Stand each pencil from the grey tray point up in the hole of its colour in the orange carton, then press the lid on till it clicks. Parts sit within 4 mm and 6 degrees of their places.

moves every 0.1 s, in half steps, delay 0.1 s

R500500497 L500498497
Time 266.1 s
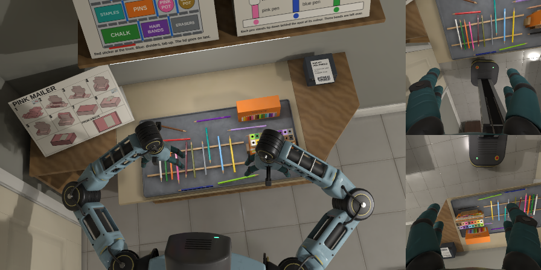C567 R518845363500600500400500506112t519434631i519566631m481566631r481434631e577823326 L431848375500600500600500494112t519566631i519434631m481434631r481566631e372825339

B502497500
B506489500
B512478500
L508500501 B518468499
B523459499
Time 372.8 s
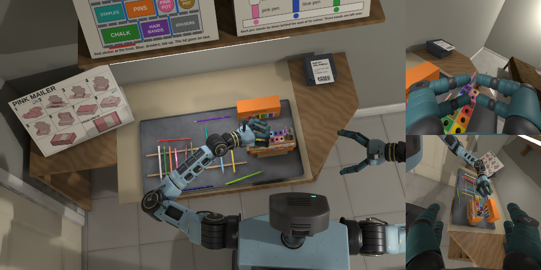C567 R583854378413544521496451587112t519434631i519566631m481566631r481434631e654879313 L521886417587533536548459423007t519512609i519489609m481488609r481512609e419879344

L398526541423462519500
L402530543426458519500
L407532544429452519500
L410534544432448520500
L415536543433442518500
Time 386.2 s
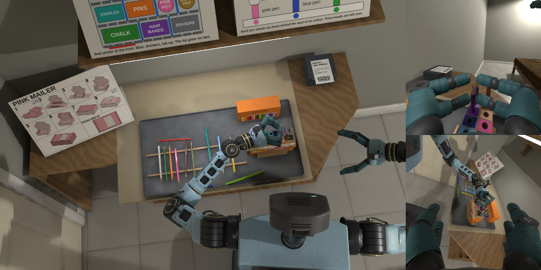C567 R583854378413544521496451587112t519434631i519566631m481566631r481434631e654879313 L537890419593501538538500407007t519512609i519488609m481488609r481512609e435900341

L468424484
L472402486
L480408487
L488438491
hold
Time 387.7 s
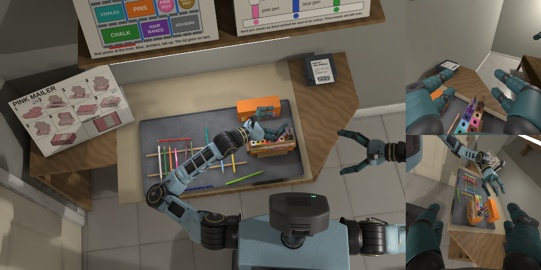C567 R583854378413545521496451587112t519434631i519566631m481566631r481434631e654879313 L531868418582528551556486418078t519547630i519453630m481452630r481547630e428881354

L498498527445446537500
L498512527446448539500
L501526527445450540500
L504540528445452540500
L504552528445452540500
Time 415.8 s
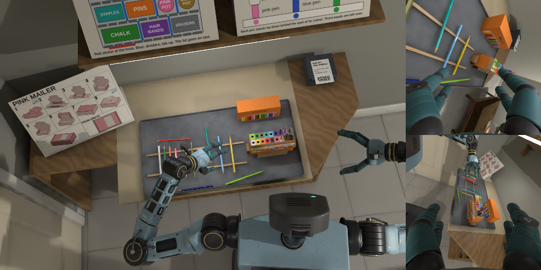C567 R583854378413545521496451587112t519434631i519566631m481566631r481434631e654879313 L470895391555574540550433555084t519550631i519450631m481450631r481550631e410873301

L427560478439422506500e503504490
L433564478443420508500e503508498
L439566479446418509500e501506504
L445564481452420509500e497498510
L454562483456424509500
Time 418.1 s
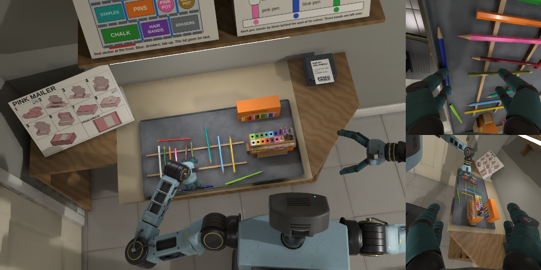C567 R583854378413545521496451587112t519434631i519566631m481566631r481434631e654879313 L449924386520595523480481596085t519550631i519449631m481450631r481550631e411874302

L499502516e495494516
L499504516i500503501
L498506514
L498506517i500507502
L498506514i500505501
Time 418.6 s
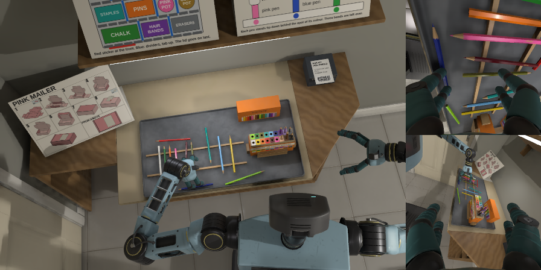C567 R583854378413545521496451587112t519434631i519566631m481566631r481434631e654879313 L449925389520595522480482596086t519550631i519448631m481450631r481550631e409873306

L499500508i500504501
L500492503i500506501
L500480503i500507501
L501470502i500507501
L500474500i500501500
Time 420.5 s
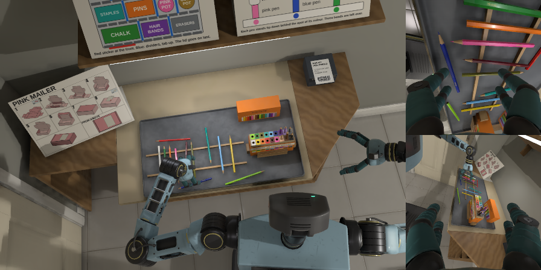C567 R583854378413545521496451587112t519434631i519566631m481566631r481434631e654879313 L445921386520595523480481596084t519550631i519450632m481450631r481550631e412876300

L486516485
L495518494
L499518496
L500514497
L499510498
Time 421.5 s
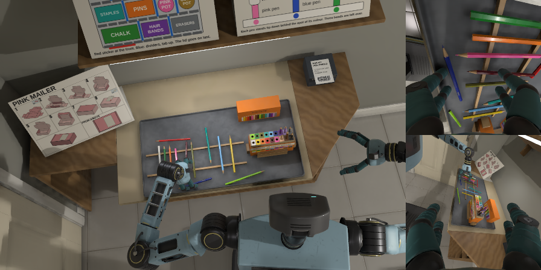C567 R583854378413545521496451587112t519434631i519566631m481566631r481434631e654879313 L443925387520595522480481596086t519550631i519448630m481450631r481550631e412876300

L495500516
L496494511i500502501
L498488504i500503501
L499476498
L499468498i500501500
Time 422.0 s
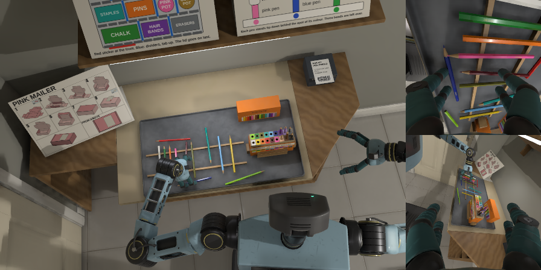C567 R583854378413545521496452587112t519434631i519566631m481566631r481434631e654879313 L442924389520595523480481596084t519550631i519450631m481450631r481550631e411876302

L499474498
L500484500
hold
hold
hold
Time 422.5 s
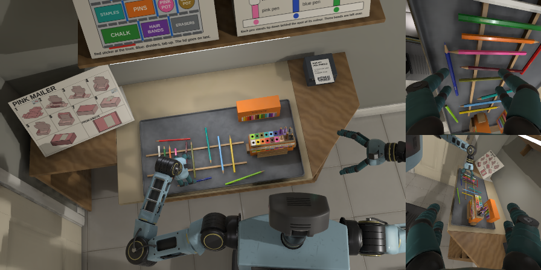C567 R583854378413545521496451587112t519434631i519566631m481566631r481434631e654879313 L442921389520595523480481596084t519550631i519450631m481450631r481550631e411875302

L503502490
L503508485
L502512486
L501516492
L500516497
L499516498
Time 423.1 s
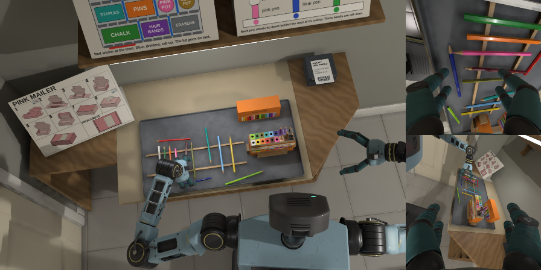C567 R583854378413545521496451587112t519434631i519566631m481566631r481434631e654879313 L442923387520595523480481596084t519550631i519450631m481450631r481550631e412877301

L499514498
L499510498
L498506504
L499502511
L498500517
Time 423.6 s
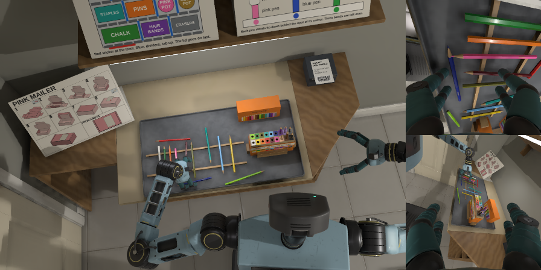C567 R583854378413545521496451587112t519434631i519566631m481566631r481434631e654879313 L442925388520595523480481596084t519550631i519450631m481450631r481550631e412876301

L496498518
L497494512
L498486504
L500474500
L502466499
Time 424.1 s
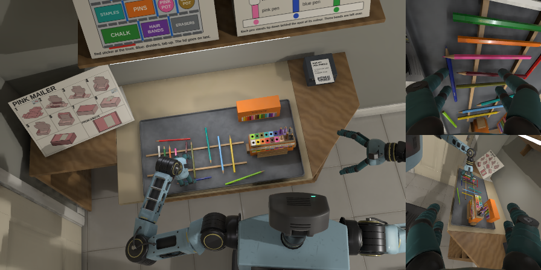C567 R583854378413545521496451587112t519434631i519566631m481566631r481434631e654879313 L441924390520595523480481596084t519550631i519450631m481450631r481550631e411875304

L500472500
hold
hold
hold
L500498497
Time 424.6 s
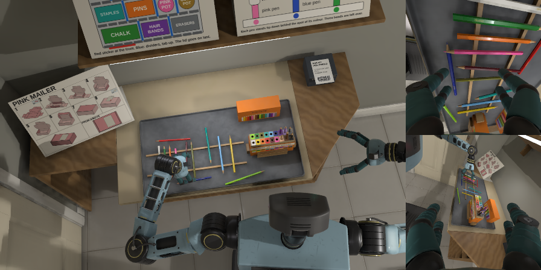C567 R583854378413545521496451587112t519434631i519566631m481566631r481434631e654879313 L441920391520595523480481596084t519550631i519450631m481450631r481550631e411875304

hold
L501498492495500504500t500491496i500511492m500510493r500490493
L498496481489500511500t500488490i500513488m500512489r500488489
L498506468477502520500t500485486i500518484m500516485r500484485
L500522457470502526500t500485484i500515485m500515485r500485485e481454535
L501536456468502527500t500488488i500511489m500512488r500488488e482450542
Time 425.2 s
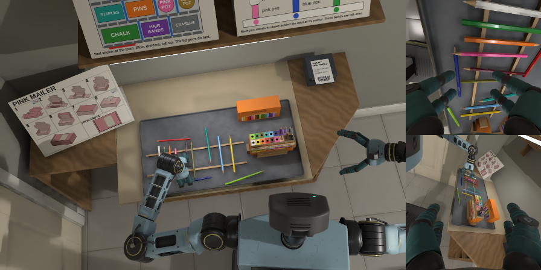C567 R583854378413545521496451587112t519434631i519566631m481566631r481434631e654879313 L441921386512598513482489598048t519533617i519469616m481467618r481533618e409871307

L501542462473502524500t500491492i500509493m500509492r500491492e485454539
L498536471481502517500t500492496i500508496m500508495r500492495
L499522483t500490498i500510498m500509498r500491498
Lt500488499i500511499m500509499r500490499
Lt500495500i500505500m500506500
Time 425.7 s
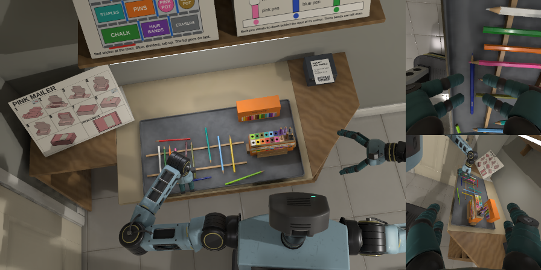C567 R583854378413545521496451587112t519434631i519566631m481566631r481434631e654879313 L441928381500600500484500599018t519517609i519482609m481481609r481519609e407865312

Lt500495500i500505500m500505500r500495500
Lt500499500i500501500
Lt500497499i500504498m500503498r500497498
L499502498t500499500i500501500m500501500r500499500
L499512498t500497498i500504497m500504497r500496497
L498524497t500500501i500500501m500500501r500500501
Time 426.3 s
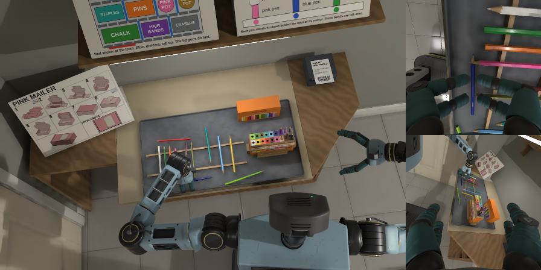C567 R583854378413545521496451587112t519434631i519566631m481566631r481434631e654879313 L441928381500600500484500599009t519512609i519487608m481486609r481514608e407865313

L498530497t500498499i500503499m500503499r500497499
L498530497t500501501i500500501m500501501r500500501
L499524496m500501501
L499518496i500499501
hold
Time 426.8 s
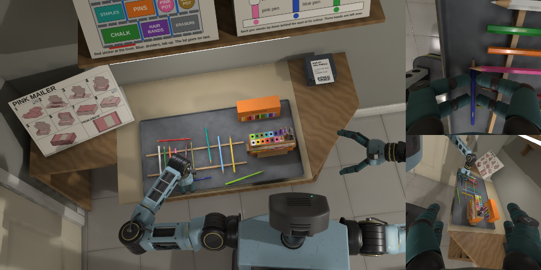C567 R583854378413545521496451587112t519434631i519566631m481566631r481434631e654879313 L440934380500600499484501599007t519512609i519489608m481488609r481512608e407865313

hold
hold
Lt500495500i500505500m500505500r500496500
hold
Lt500495500m500505500r500496500
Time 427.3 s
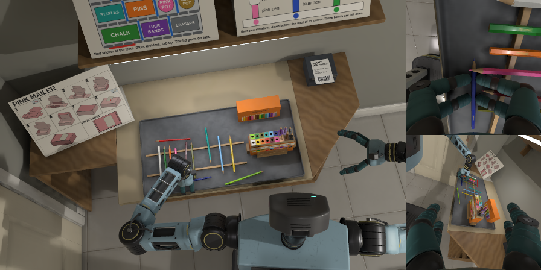C567 R583854378413545521496451587112t519434631i519566631m481566631r481434631e654879313 L440935380500600500484500599002t519509609i519491609m481491609r481510609e407865313

Lt500501500i500499500m500499500
L500500497t500498498i500504497m500503497r500497498
Lm500504497r500497497
L501498494
L500494490
L502492486m500502499r500498499
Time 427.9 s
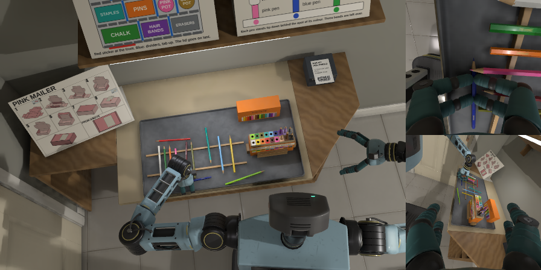C567 R583854378413545521496451587112t519434631i519566631m481566631r481434631e654879313 L440934380500600500484500599000t519508608i519493608m481493608r481508608e407865312

L501490484i500502499r500498499
L501486484t500498499m500502499r500497499
L502476486i500503498m500503498r500497498
L501468489t500497498i500504497m500504497r500496497
L501472492i500505497m500505497
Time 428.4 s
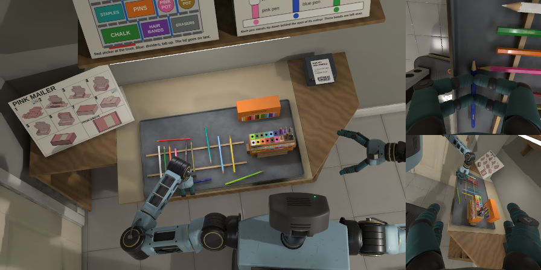C567 R583854378413545521496451587112t519434631i519566631m481566631r481434631e654879313 L441931377500600500484500599000t519507608i519493608m481493608r481508608e408868308

Li500505496m500505496r500495496
L500492497t500496497i500506496m500506496r500494496
hold
Lt500495497i500507495m500507495r500493495
Lt500495496
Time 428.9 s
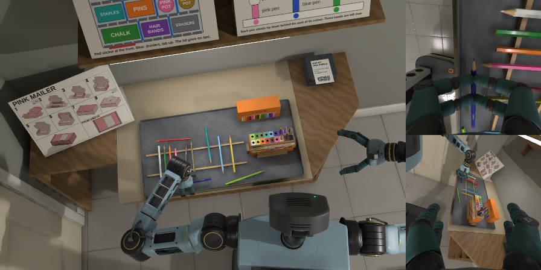C567 R583854378413545521496451587112t519434631i519566631m481566631r481434631e654879313 L441928377500600500484500599000t519507608i519493608m481493608r481508608e408869308

L502490499500508497500i500508494m500508494r500492494
L507472502501520489500
L515456506504534479500
L526446510507548467500
L537442515511560459500
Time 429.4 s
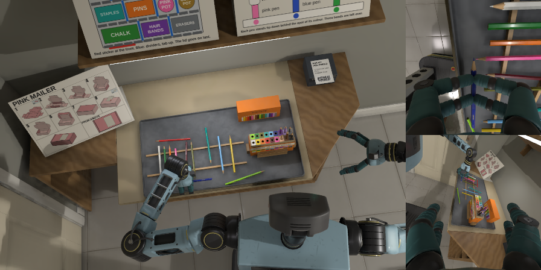C567 R583854378413545521496451587112t519434631i519566631m481566631r481434631e654879313 L443923378510600501500499600000t519507608i519493608m481493608r481507608e409870306

L546442520516566455500
L554444524521568456500
L562444528526568455500e497496522
L566446530531566456500e496494521
L569448530536564455500
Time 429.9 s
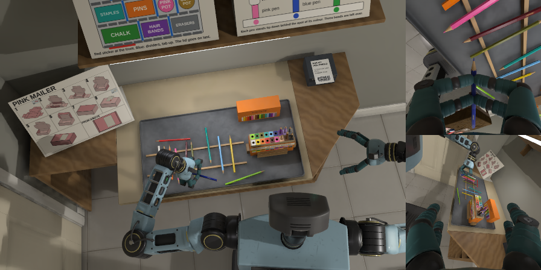C567 R583854378413545521496451587112t519434631i519566631m481566631r481434631e654879313 L455911383540591502543479588000t519507608i519493608m481494608r481507608e408870309

L570450532541562455500
L570450532544560456500
L573452532547558456500
L576452533553554457500
L580454535555552457500
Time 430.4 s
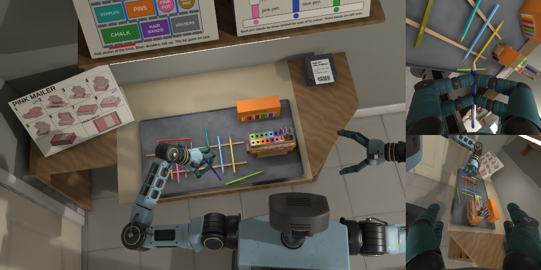C567 R583854378413545521496451587112t519434631i519566631m481566631r481434631e654879313 L470901390567574504562441551000t519507608i519493608m481494608r481507608e408869316

L581454536560548459500
L582454538562546460500
L584454541565542460500
L586454543568540460500
L590454542570536464500
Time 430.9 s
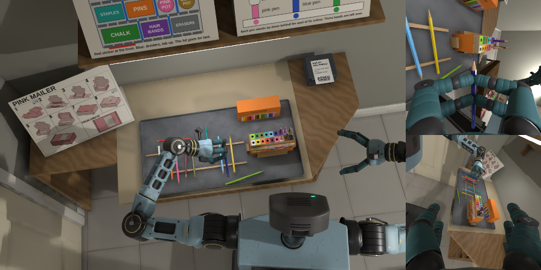C567 R583854378413545521496451587112t519434631i519566631m481566631r481434631e654879313 L488891398586550506550414499000t519507608i519493608m481494608r481507608e409870325

L593454539573534464500
L595456538576530467500
L595456538578526467500
L596458540581522468500
L594458541584518471500
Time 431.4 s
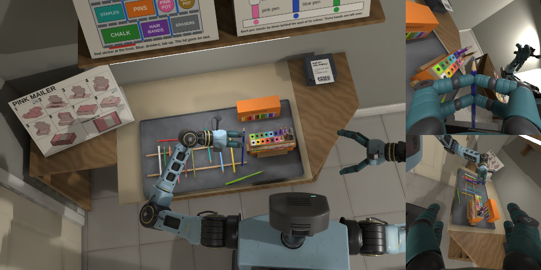C567 R583854378413545521496451587112t519434631i519566631m481566631r481434631e654879313 L506881406596526506524420444000t519507608i519493608m481494608r481507608e422889337

L594460541586514474500
L594462541589510477500
L593468539591506481500
L587476534588502483500
L575488528583498489500
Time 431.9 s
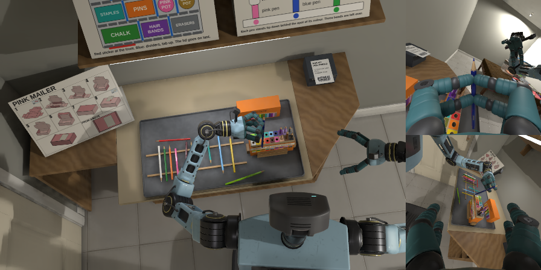C567 R583854378413545521496451587112t519434631i519566631m481566631r481434631e654879313 L525874415600506507509466406000t519507608i519493608m481494608r481507608e440899348

L559502520570496492500
L542514515550494497500
L526520508532496498500
L512514503
hold
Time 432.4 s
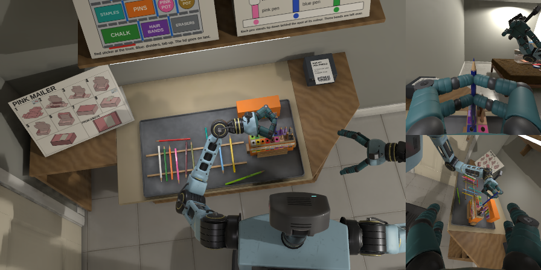C567 R583854378413545521496451587112t519434631i519566631m481566631r481434631e654879313 L534875418600500510510499400000t519507608i519493608m481494608r481507608e447903349

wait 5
L497498500
hold
hold
hold
L500506497
L502512496
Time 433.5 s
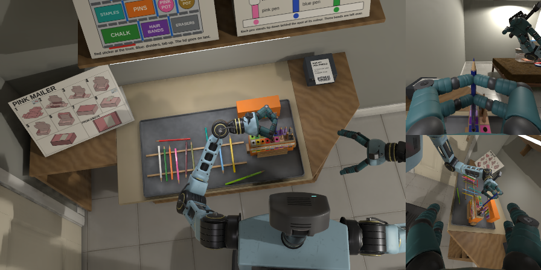C567 R583854378413544521496451587112t519434631i519566631m481566631r481434631e654879313 L534876419599500510510500401000t519507608i519493608m481494608r481507608e448903349

L504514495
L502512496
L500508497
hold
hold
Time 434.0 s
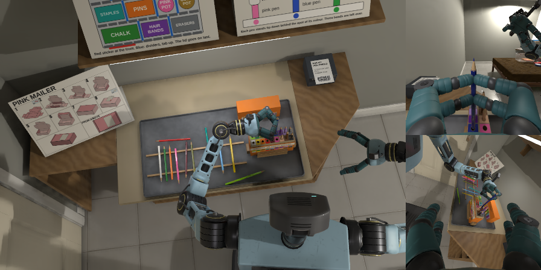C567 R583854378413544521496451587112t519434631i519566631m481566631r481434631e654879313 L534878418599500510510500401000t519507608i519493608m481494608r481507608e449904348

L499500498
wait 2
L500504500
L502510499
L502518499
L500522500
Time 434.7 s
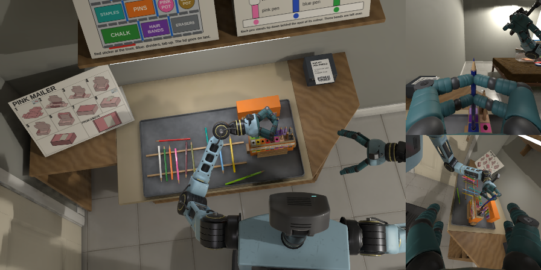C567 R583854378413544521496451587112t519434631i519566631m481566631r481434631e654879313 L535880419599500510510500401000t519507608i519493608m481494608r481507608e449905348

L500530500
L499538498t500495497r500492493
L498546497503500500500
L498548497
L498536497
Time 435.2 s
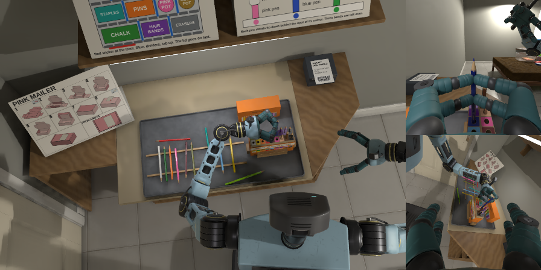C567 R583854378413544521496451587112t519434631i519566631m481566631r481434631e654879313 L535887419599500510510501401000t519507608i519493608m481494608r481507608e450907345

hold
hold
hold
hold
Lt500496498i500506496m500506496r500494495
Lt500499499i500502498m500502498r500498498
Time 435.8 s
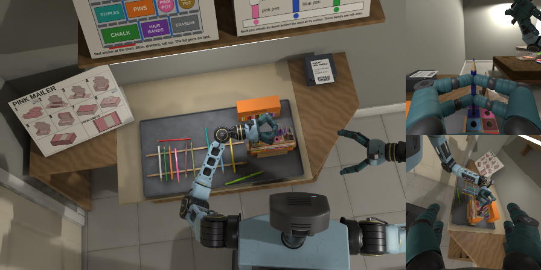C567 R583854378413544521496451587112t519434631i519566631m481566631r481434631e654879313 L535891419599500510510501401000t519507608i519493608m481494608r481507608e451907344

Lt500501500i500499500m500499500r500501500
Lt500504500i500497500m500497500r500503500
Li500497500m500497500r500503500
Li500496500m500496500
Lr500502501
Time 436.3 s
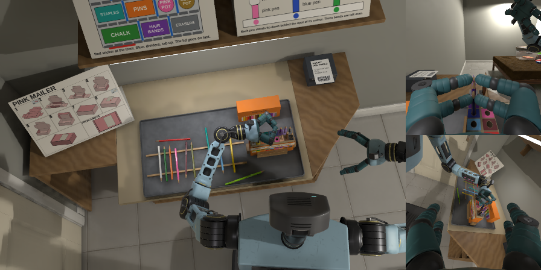C567 R583854378413544521496451587112t519434631i519566631m481566631r481434631e654879313 L535890419599500510510501401005t519511608i519490608m481490608r481510608e451907345

L496498498t500501501i500498501m500498501
L492496499497500500500
L479486496484498499500m500499501
L467474493467496500500
L454468490442492500500
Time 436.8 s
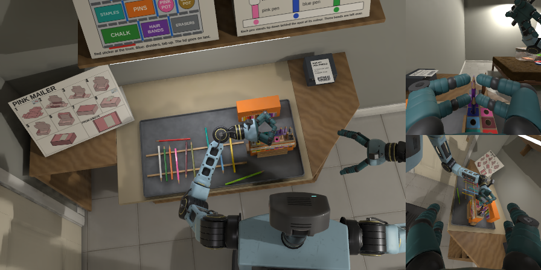C567 R583854378413544521496451587112t519434631i519566631m481566631r481434631e654879313 L532889418599501511511494401007t519512609i519488609m481488609r481511609e448906344

L450470488422490500500
L449476486408486498500r500501500
L449480486400484498500
L448484485396482496500
L445488484395480495500
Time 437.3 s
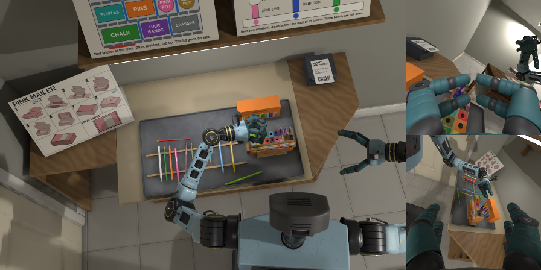C567 R583854378413544521496451587112t519434631i519566631m481566631r481434631e654879313 L522884416598510518520437425007t519512609i519488609m481488609r481512609e435900341

L442492484395478495500
L441494482397476494500
L440496481398474492500
L441498480400470494500
L440502478400468494500
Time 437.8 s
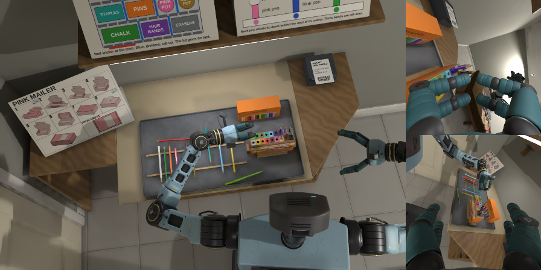C567 R583854378413544521496451587112t519434631i519566631m481566631r481434631e654879313 L510883413595520524523403490007t519512609i519488609m481488609r481512609e421888335

L439504479401466493500
L436504479403464492500
L433506478404462493500
L430510478407460494500
L433510476410458494500e468396464
